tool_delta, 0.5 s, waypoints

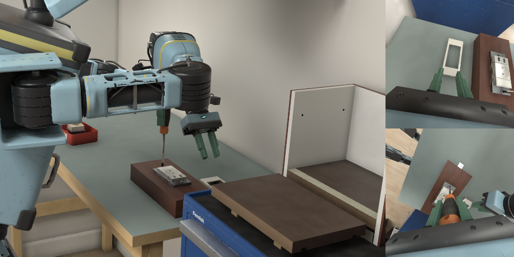R -54 525 1697, 2 100 0, 27 0 96, 33. L 84 643 1762, 31 77 -56, -87 0 -49, 30. Base. Camera 728, 2 31 95, 100 -5 0

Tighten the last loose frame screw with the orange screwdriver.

R499502504502501638467 L500499499 B500500500
